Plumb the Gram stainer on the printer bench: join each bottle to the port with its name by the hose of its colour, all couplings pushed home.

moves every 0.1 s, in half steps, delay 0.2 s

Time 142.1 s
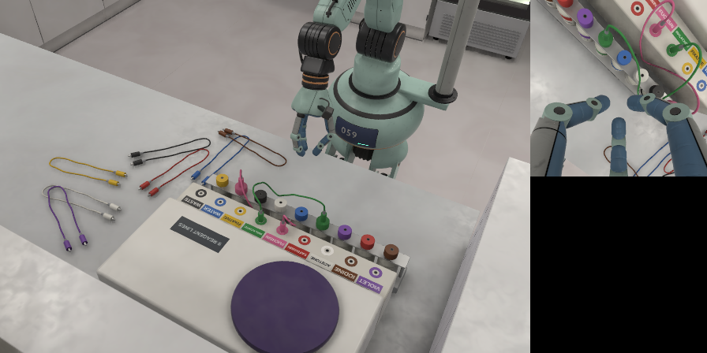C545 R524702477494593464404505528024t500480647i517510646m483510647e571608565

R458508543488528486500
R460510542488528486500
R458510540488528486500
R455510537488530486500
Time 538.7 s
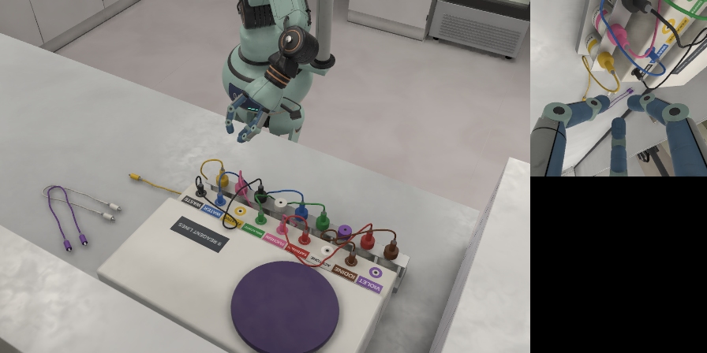C545 R484701489444575465459438433024t500480646i517510647m483510647e502619588

R492490509521474512500
R490488510521476512500
R487488510520476514500
R485490510523476514500
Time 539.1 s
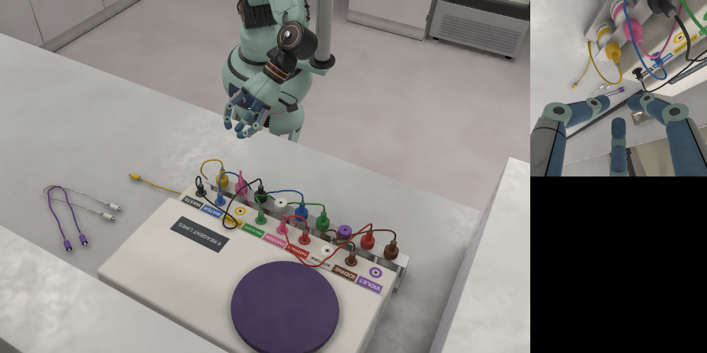C545 R483699491443575466480447417024t500480646i517510647m483510647e501617590

R483492512523476514500
R480492512523476514500
R476492513523476514500
R472494515524478512500
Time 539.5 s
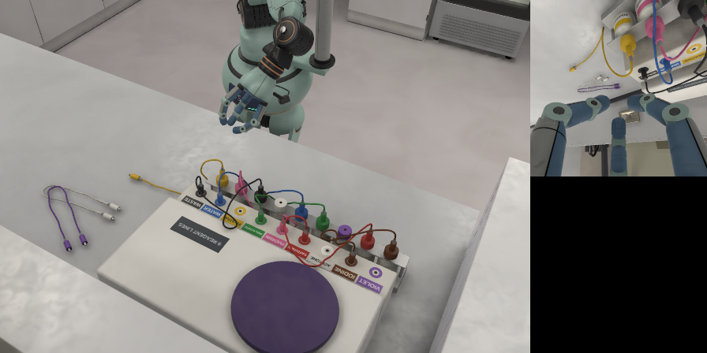C545 R479696494441574468502461408024t500480646i517510647m483510647e500616592

R469494515526478514500
R468494516526478514500
R465494519526480514500
R458498518527482512500
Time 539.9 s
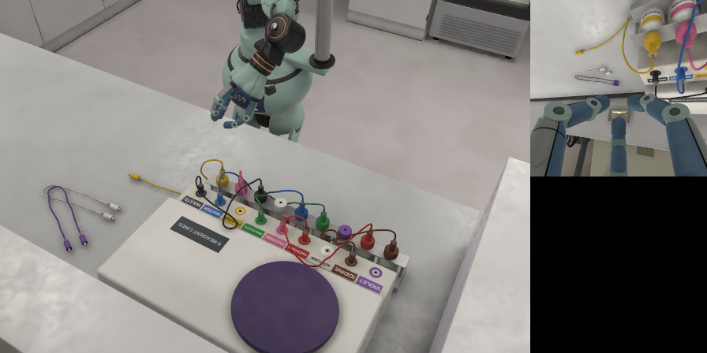C545 R473695497439574471522480404024t500480646i517510647m483510647e498615594

R454502516528482511500
R448504516528482511500
R444506515528482511500
R438510515530484509500
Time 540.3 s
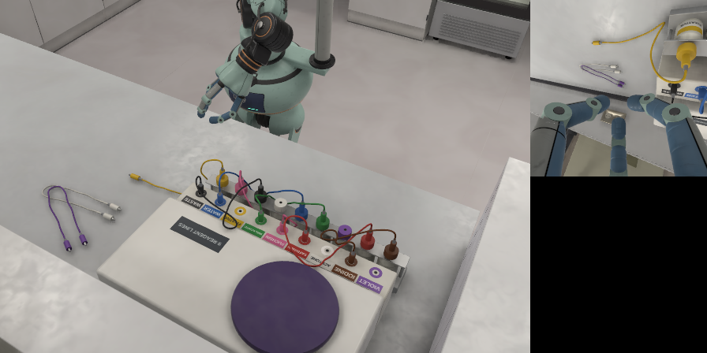C545 R463695501436574477536503407024t500480646i517510647m483510647e496614595

R434514514533486509500
R425520514533488509500
R420524514531490508500
R415530513531490505500
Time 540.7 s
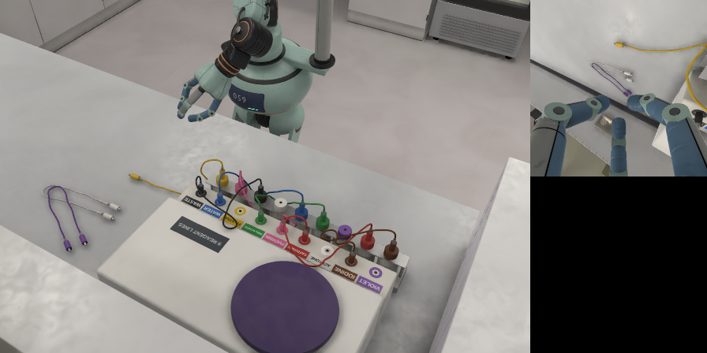C545 R449697504433573487546527416024t500480646i517510647m483510647e492616593

R411534508533490504500
R414540506533490504500
R421546504534488502500
R431554502533486501500
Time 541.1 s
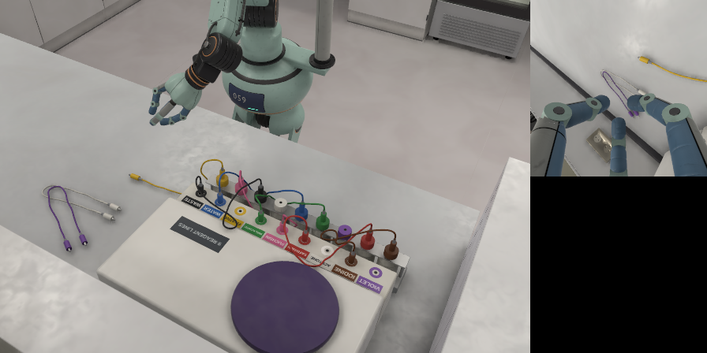C545 R430704507431573500551548429024t500480646i517510647m483510647e485621586

R442560499531486500500
R456570496531486497500
R467582493531484494500
R477586492528484494500
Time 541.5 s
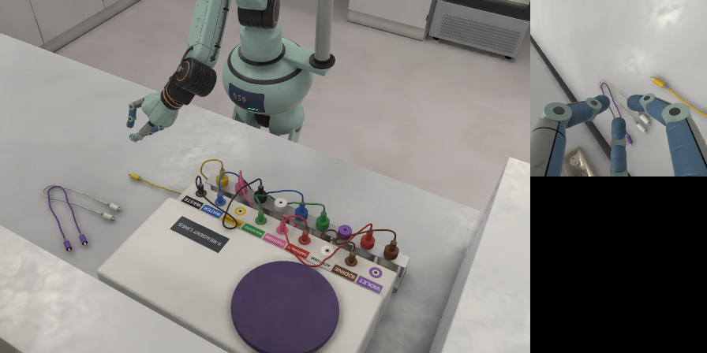C545 R415717508431572511558563449024t500480646i517510647m483510647e478630577

R481588490527486495500
R489590492521488495500
R494584494514492497500
R499562496510496498500
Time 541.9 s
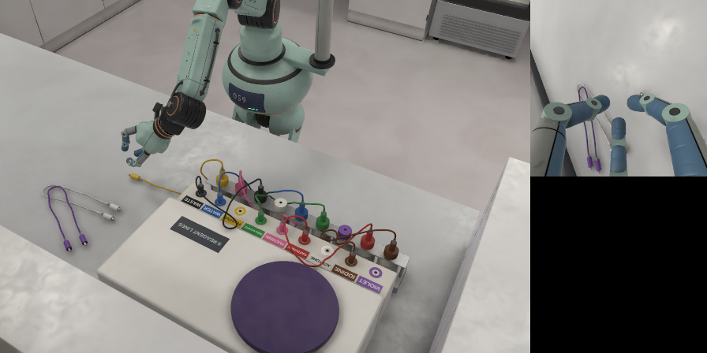C545 R410736506433572520565570470024t500480646i517510647m483510647e473644566

R500540497
R500518500501500499500
hold
R500500500
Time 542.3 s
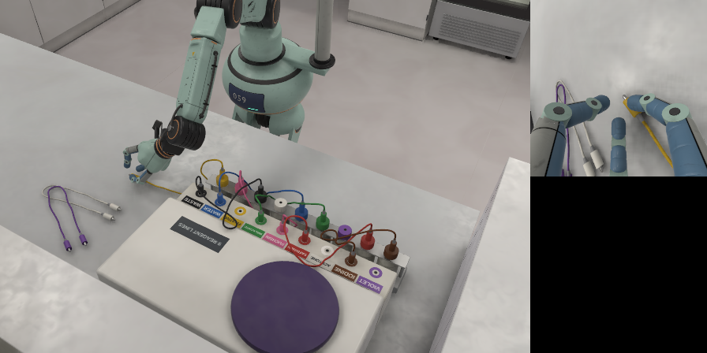C545 R410748505433571523567570477024t500480646i517510647m483510647e471655561

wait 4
R499500499
hold
hold
hold
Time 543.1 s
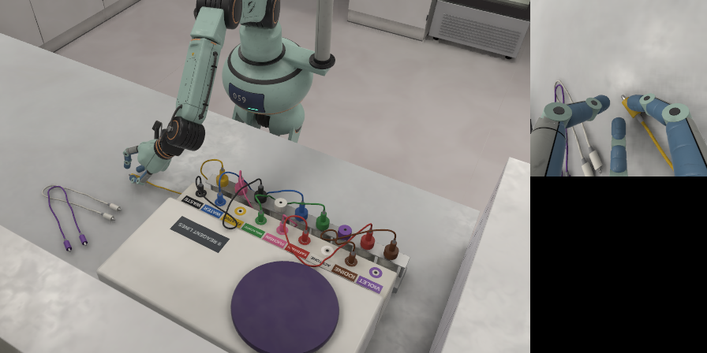C545 R410748505434571523567570476024t500480646i517510647m483510647e471655561

R503502500
R503504500500502503500
R503506500501502504500
R504508501501502504500
R504510501500504503500
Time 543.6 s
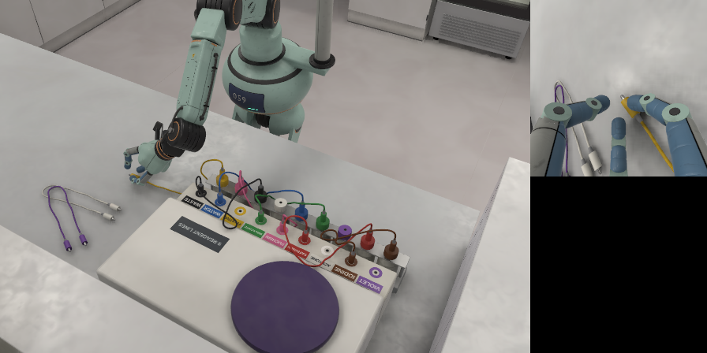C545 R410749505433571524566571476024t500480646i517510647m483510647e471656560

R504510501
R503510500501502501500
R501510501
R499510501
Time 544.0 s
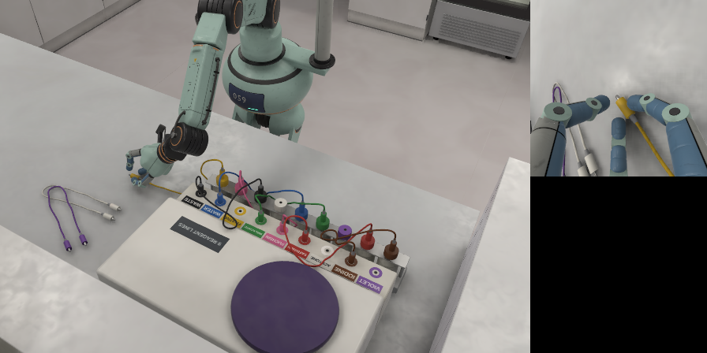C545 R411751506432569525565572475024t500480646i517510647m483510647e472658559

R499508501
hold
R500504500
hold
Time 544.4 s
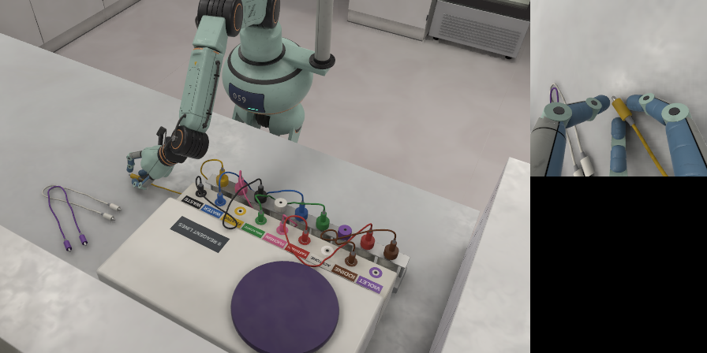C545 R411753506432569526564573475024t500480646i517509647m483509647e472660558

Rm500501500
Rm500502500
Ri494498500m506498500
hold
Ri494499501m505498501
Ri498501501m502501501
Rm501502501
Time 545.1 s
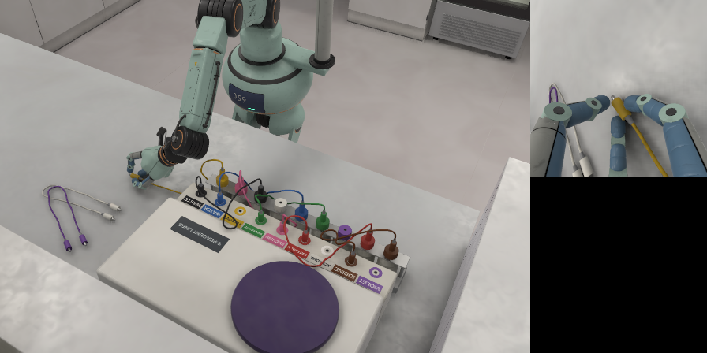C545 R411753506432569526564573475018t500480646i514507647m486507646e472660558

Ri499502501
Rm501503501
hold
hold
hold
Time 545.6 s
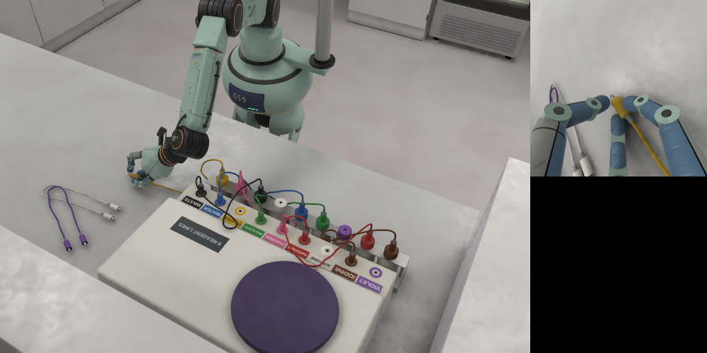C545 R411753506432569526564573475018t500480646i513507648m486507648e472660558

Rt500505500i491496496m510495496
Ri487494493m513494493
hold
Ri488497494m511497494
Ri488499495m510499496
Rm510500496
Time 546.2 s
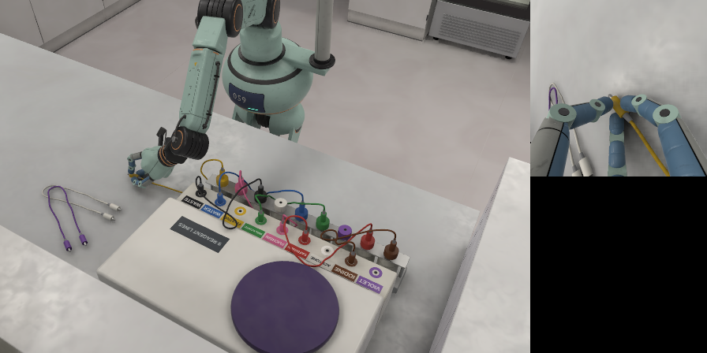C545 R411753506432569526564573475011t500484646i513503647m488504647e472660558

hold
hold
hold
R500496500
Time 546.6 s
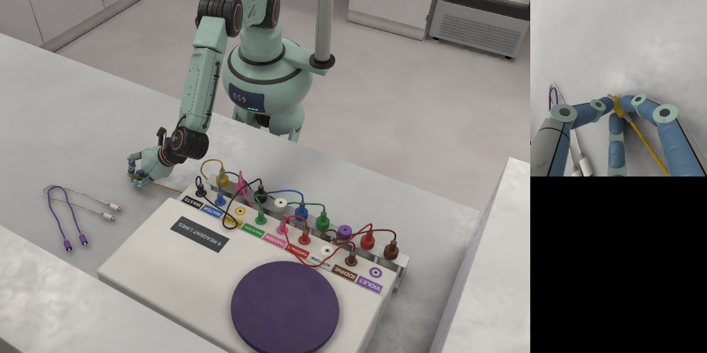C545 R411753506432569526564573475011t500485646i512503647m488504647e472660558

R500490500
R500478500497500500500
R501464501496502501500
R504438504489504503500
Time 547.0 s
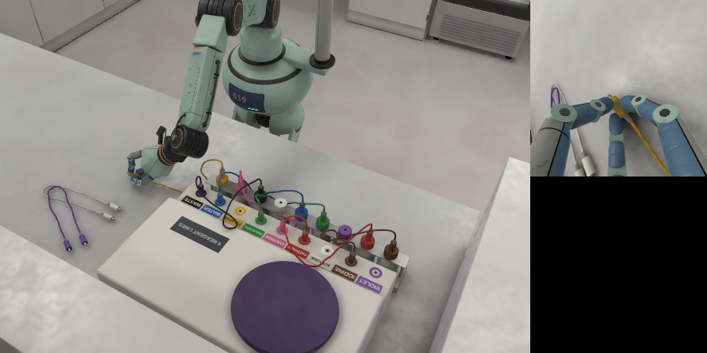C545 R411751506432569526564572475011t500485646i512503647m488504647e472659559

R507416507482508505500
R510410513477514506500
R514420514473518507500
R519428512470520508500
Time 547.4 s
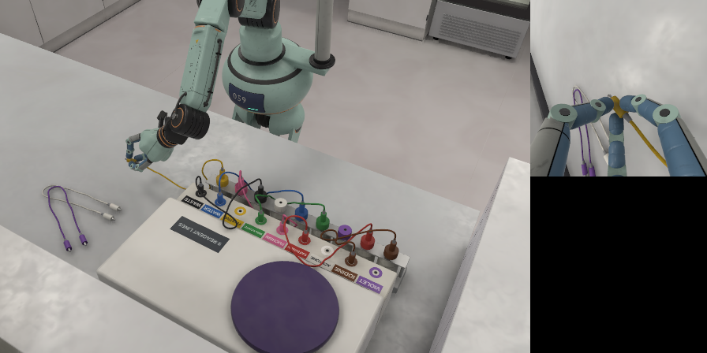C545 R412737507431569521561571464011t500485646i512503647m488504647e473649564

R523436514472520506500
R526440517472520506500
R530444518470520505500
R534444519469520503500
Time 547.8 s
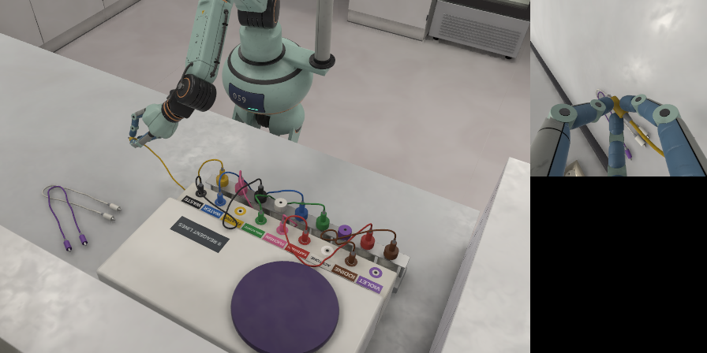C545 R416721510430570516550563441011t500485646i512503647m488504647e477635572

R538444521469520503500
R541446521469520503500
R543448519470520502500
R544450521470518502500
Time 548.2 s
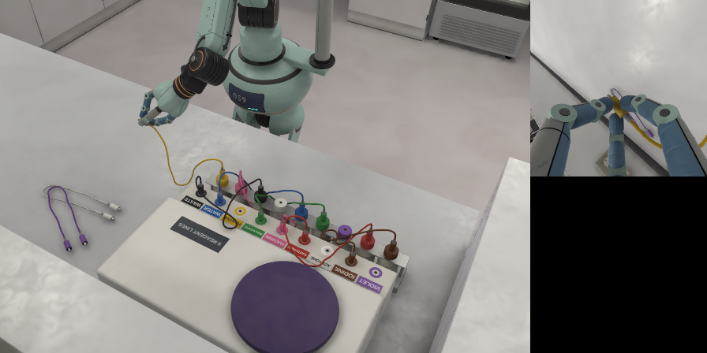C545 R424709514430571509538548421011t500485646i512503647m488504647e482625582

R548452522469516500500
R550452520467516499500
R550452520467516499500
R554452516467516496500
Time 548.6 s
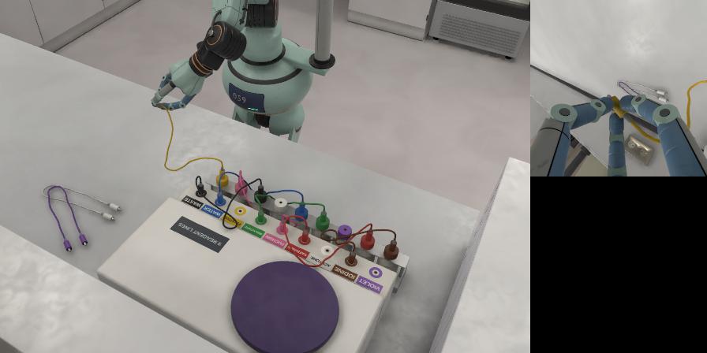C545 R434698518430571501526527407011t500485646i512503647m488504647e487616594

R558454512466514495500
R562456505466512495500
R568458499467512493500
R575462495467510491500
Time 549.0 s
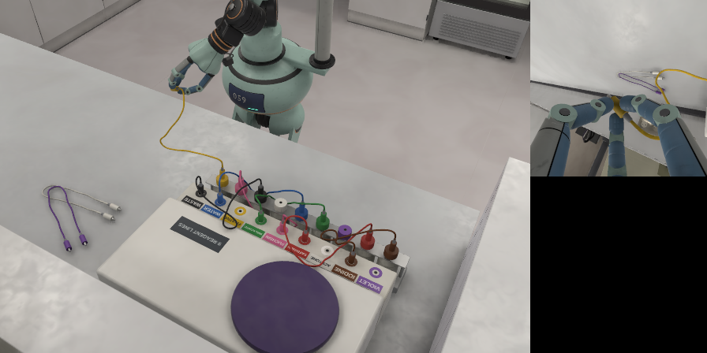C545 R447688521431571490516501401011t500485646i512503647m488504647e491609606

R578468492467508491500
R580470486469506489500
R582472479470506488500
R580474472473506488500
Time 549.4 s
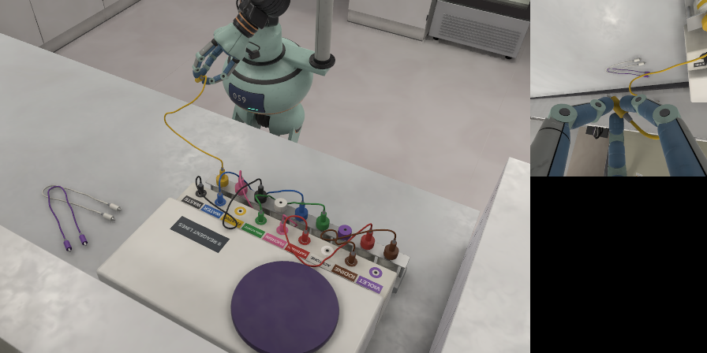C545 R464679520434571476508476403011t500485646i512503647m488504647e494606615

R579478465476506488500
R577482455476508485500
R573486445476510485500
R561490434476514485500
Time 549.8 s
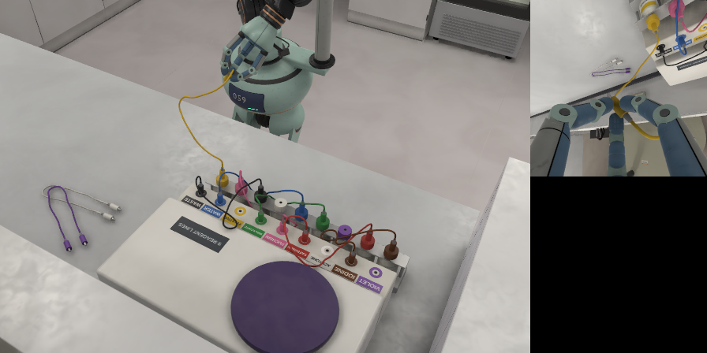C545 R482674513439571465500456410011t500485646i512503647m488504647e496606616

R550494423476518485500
R535502412476522488500
R523508408477524489500
R509512408477524489500
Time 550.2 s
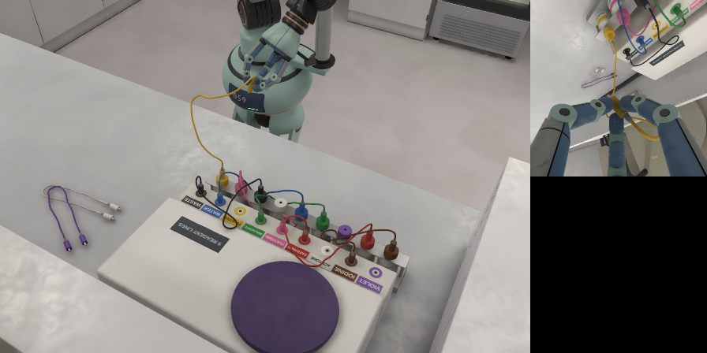C545 R495672497443571460483442421011t500485646i512503647m488504647e501609605

R497514408479524490500
R492518408479524490500
R489524408479524490500
R480532414479526490500
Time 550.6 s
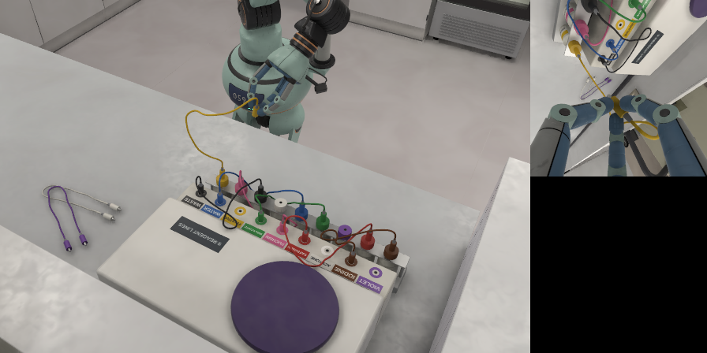C545 R496675477441570460464433436011t500485646i512503647m488504647e507620587

R475542423479526490500
R468554430482524493500
R467564440484520496500
R474572455490514499500
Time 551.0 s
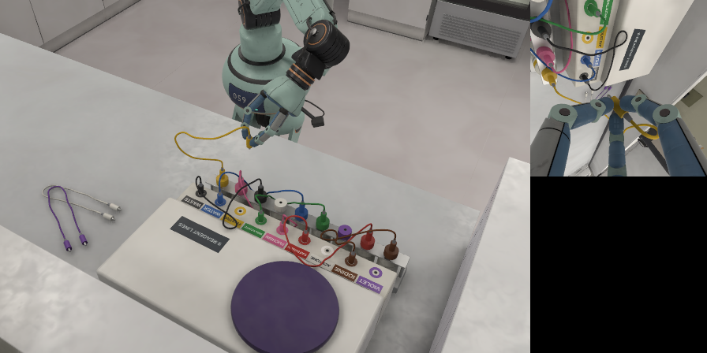C545 R492682459438569462447428455011t500485646i512503647m488504647e510637569

R485568472496510499500
R493554485500506500500
R497538494
R499520499501500501500
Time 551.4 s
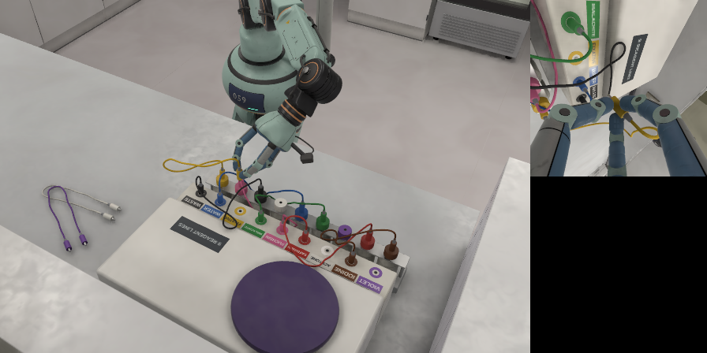C545 R488697451436569466441427465011t500485646i512503647m488504647e511655558

hold
hold
hold
hold
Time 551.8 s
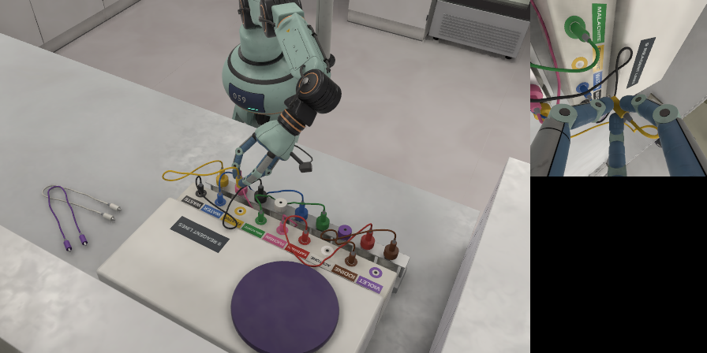C545 R487701450435568467441427465011t500485646i512503647m488504647e511659556

hold
R503506500499498501500
R506512500497498503500
R506520500496500504500
R507528498494500503500
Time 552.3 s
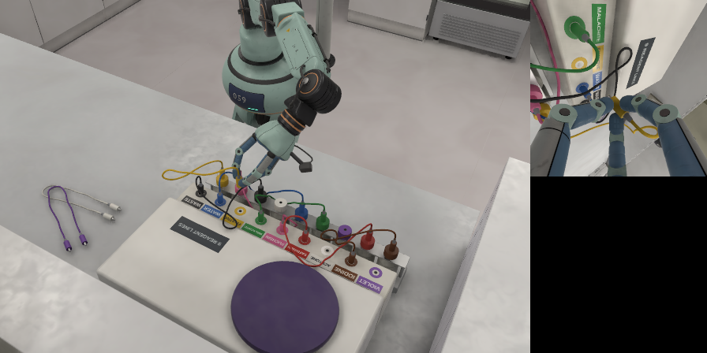C545 R487701450435568466442427465011t500485646i512503647m488504647e511658557

R506530497496500501500
R504530499497500503500
R501532499
R500530500
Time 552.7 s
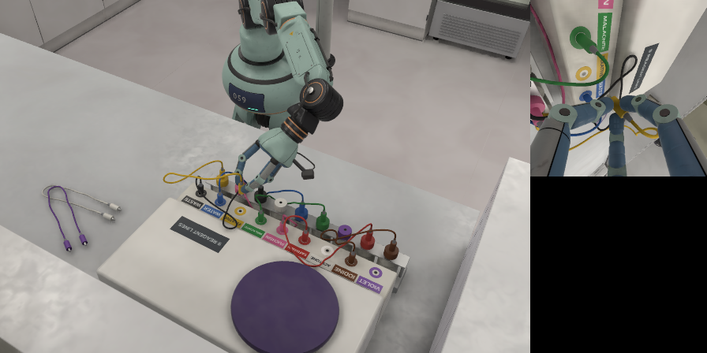C545 R489707450434565464444424467011t500485646i512503647m488504647e512657557

R499528501
R499528501
R496526504
R494524506
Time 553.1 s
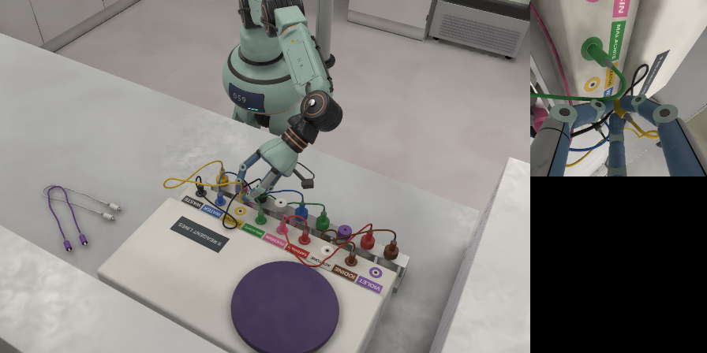C545 R489713450433564463444423467011t500485646i512503647m488504647e512659556

R493516504
R494512503
hold
hold
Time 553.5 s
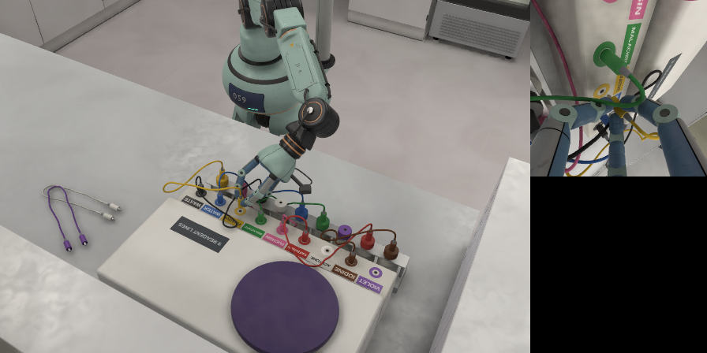C545 R488718451433564463444423467011t500485646i512503647m488504647e511659556

hold
hold
R500502500499500499500
R500506503
R500506503
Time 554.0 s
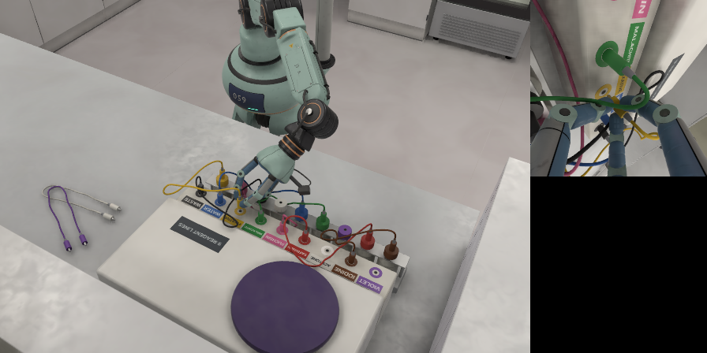C545 R487719451433564463444424467011t500485646i512503647m488504647e511658556

R500504500
R500506500
R500506500
R500506500
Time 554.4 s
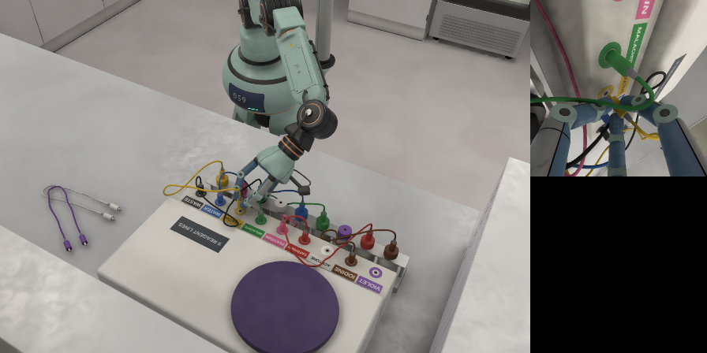C545 R487720451433565463444424468011t500485646i512503647m488504647e511658557

hold
R499504499
R499504499
R500506500
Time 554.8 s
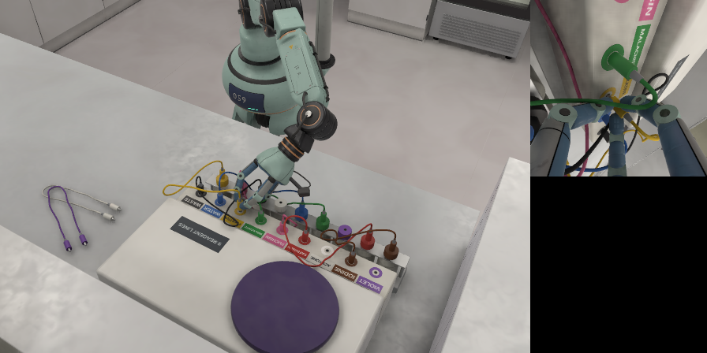C545 R487721451433565463444424468011t500485646i512504647m488504647e511658556

hold
R501506499
hold
R500508500
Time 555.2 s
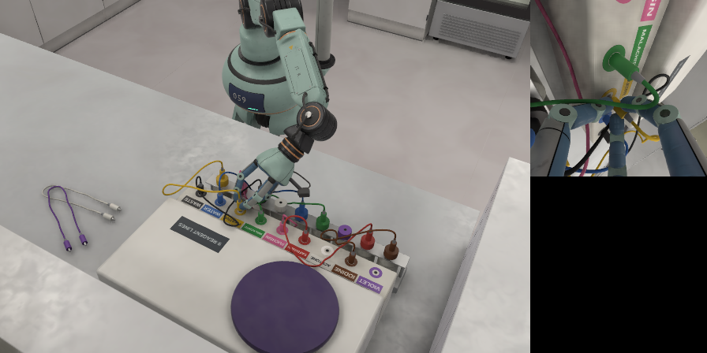C545 R487722451433565463444424468011t500485646i512504647m488505647e511658556

R500508500
R500508500
hold
R499500499
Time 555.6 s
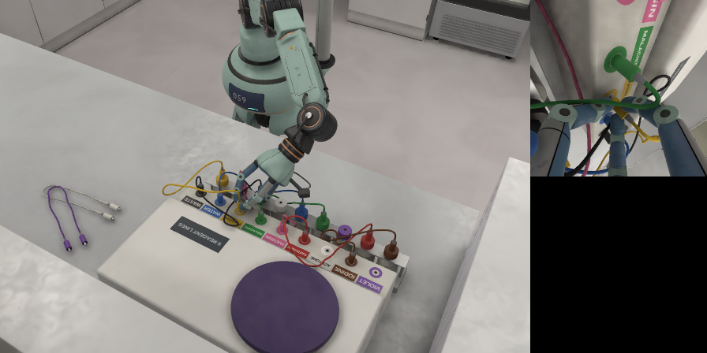C545 R488722451433564463444424468012t500485646i512505647m487505647e511659556

hold
hold
hold
hold
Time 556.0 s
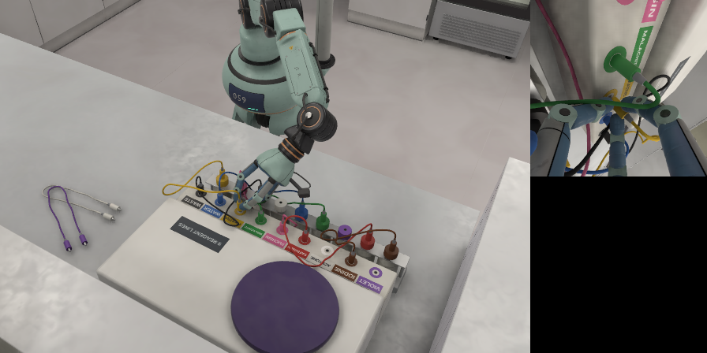C545 R487722451433565463444424468012t500485646i512505647m487505647e511659556

hold
R500502500
R500504500
hold
R500506500
R500508500
R500508500
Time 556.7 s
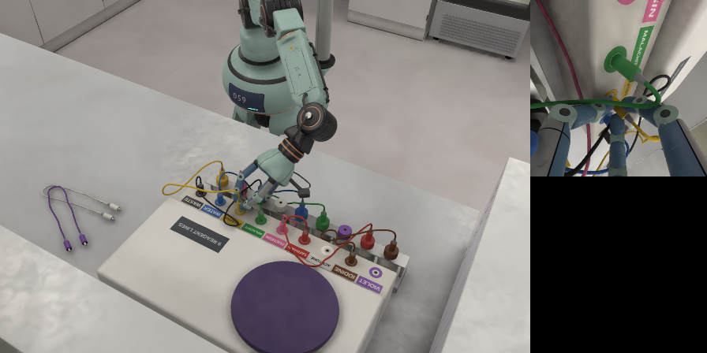C545 R487722451433565463444424468012t500485646i512505647m487505647e511659556

R500508500
R500508500
R499510499
hold
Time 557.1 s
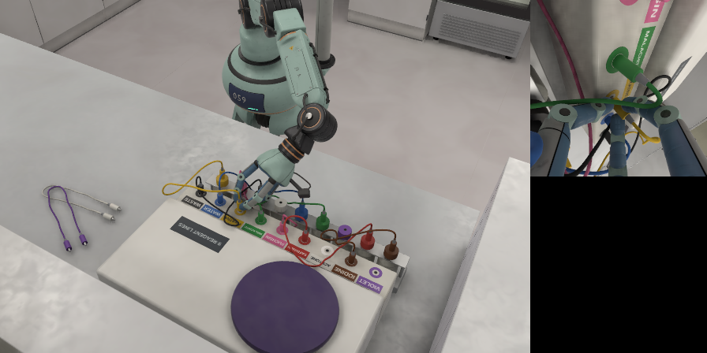C545 R488722451433564463444423468012t500485646i511506647m487506647e511659556

R499502499500500500500
hold
R500502497
hold
